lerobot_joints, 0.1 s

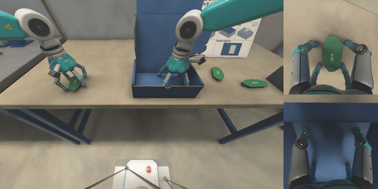R joints 71 30 -94 77 81 -62 -72, 473 -136 812, 0 0 -100, -71 71 0, 126, tips 0 -73 123, 73 0 123, 0 73 123, -73 0 123. L joints 45 47 -58 83 -115 78 -167, 474 301 815, 0 0 -100, -89 46 0, 84, tips 0 51 124, 46 0 124, 0 -46 124, -46 0 124. Torso joints 519. Base. Head 0 50. Camera 152 1 1108, 64 0 -77, 0 -100 0
{"right_j1.pos": 71.2, "right_j2.pos": 30.5, "right_j3.pos": -93.7, "right_j4.pos": 76.7, "right_j5.pos": 81.1, "right_j6.pos": -62.3, "right_j7.pos": -71.8, "right_grip.pos": 100, "right_thumb_x.pos": 0.0, "right_thumb_y.pos": -72.7, "right_thumb_z.pos": 123.2, "right_index_x.pos": 72.7, "right_index_y.pos": 0.0, "right_index_z.pos": 122.8, "right_middle_x.pos": 0.0, "right_middle_y.pos": 72.6, "right_middle_z.pos": 123.0, "right_ring_x.pos": -72.6, "right_ring_y.pos": 0.0, "right_ring_z.pos": 123.2, "left_j1.pos": 45.3, "left_j2.pos": 47.0, "left_j3.pos": -58.4, "left_j4.pos": 82.8, "left_j5.pos": -115.1, "left_j6.pos": 78.1, "left_j7.pos": -166.6, "left_grip.pos": 66, "left_thumb_x.pos": 0.0, "left_thumb_y.pos": 51.2, "left_thumb_z.pos": 124.2, "left_index_x.pos": 46.4, "left_index_y.pos": 0.0, "left_index_z.pos": 123.9, "left_middle_x.pos": 0.0, "left_middle_y.pos": -46.0, "left_middle_z.pos": 123.8, "left_ring_x.pos": -46.1, "left_ring_y.pos": 0.0, "left_ring_z.pos": 123.7, "t1.pos": 518.9, "forward.pos": 0.0, "left.pos": 0.0, "turn_left.pos": 0.0, "pan.pos": 0.0, "tilt.pos": 50.1}

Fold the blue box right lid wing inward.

{"right_j1.pos": 70.3, "right_j2.pos": 30.1, "right_j3.pos": -94.1, "right_j4.pos": 75.7, "right_j5.pos": 80.8, "right_j6.pos": -61.5, "right_j7.pos": -72.3, "right_grip.pos": 93, "right_thumb_x.pos": 0.0, "right_thumb_y.pos": -69.9, "right_thumb_z.pos": 124.0, "right_index_x.pos": 64.5, "right_index_y.pos": 0.0, "right_index_z.pos": 125.6, "right_middle_x.pos": 0.0, "right_middle_y.pos": 67.0, "right_middle_z.pos": 125.7, "right_ring_x.pos": -68.9, "right_ring_y.pos": 0.0, "right_ring_z.pos": 124.3, "left_j1.pos": 45.3, "left_j2.pos": 46.9, "left_j3.pos": -58.4, "left_j4.pos": 82.7, "left_j5.pos": -115.1, "left_j6.pos": 78.0, "left_j7.pos": -166.7, "left_grip.pos": 81, "left_thumb_x.pos": 0.0, "left_thumb_y.pos": 57.6, "left_thumb_z.pos": 123.5, "left_index_x.pos": 57.6, "left_index_y.pos": 0.0, "left_index_z.pos": 122.9, "left_middle_x.pos": 0.0, "left_middle_y.pos": -58.0, "left_middle_z.pos": 122.8, "left_ring_x.pos": -58.6, "left_ring_y.pos": 0.0, "left_ring_z.pos": 122.7, "t1.pos": 518.5, "forward.pos": 0.0, "left.pos": 0.0, "turn_left.pos": 0.0, "pan.pos": 0.0, "tilt.pos": 50.0}
